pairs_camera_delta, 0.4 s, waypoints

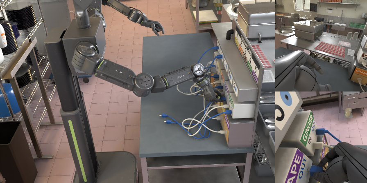R 430 37 1650, 80 35 48, -10 87 -48, 1, tips 12 29 104, 13 48 105, 6 37 53, -8 36 47, -18 35 43. L 146 -373 2066, 50 86 -9, -78 40 -48, 15, tips 13 -20 104, 13 -59 105, 5 -36 63, -8 -34 55, -18 -33 50. Base. Camera 1178, -9 -83 -55

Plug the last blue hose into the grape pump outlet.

R: position x=+7 y=-2 z=+1 rotation rx=+0.0 ry=+0.1 rz=-0.1 grip=-1 thumb thumb_x=+7 thumb_y=+26 thumb_z=-12 index index_x=+6 index_y=-26 index_z=-14 middle middle_x=+0 middle_y=+0 middle_z=+0 ring ring_x=+0 ring_y=+0 ring_z=+0 little little_x=+1 little_y=-1 little_z=+1 | L: position x=+2 y=+0 z=+0 rotation rx=+0.1 ry=+0.0 rz=+0.1 grip=+1 thumb thumb_x=+1 thumb_y=+0 thumb_z=+0 index index_x=+0 index_y=+0 index_z=+0 middle middle_x=+0 middle_y=+0 middle_z=+0 ring ring_x=+0 ring_y=+0 ring_z=+0 little little_x=+0 little_y=+0 little_z=+0 | base forward=+0 left=+1 turn_left=+0.0
